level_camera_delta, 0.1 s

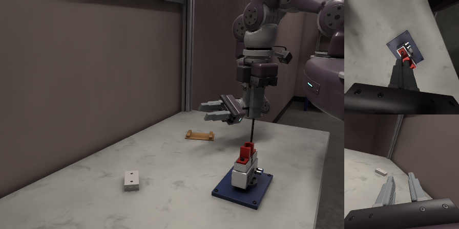R 108 242 829, -89 -5 -46, -37 -51 77, 32. L 201 189 642, 0 100 0, 26 -1 -97, 4. Base. Camera 378, 0 29 96, 100 0 0

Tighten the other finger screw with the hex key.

R500500500500500500500 L499497500500447500496 B500500500
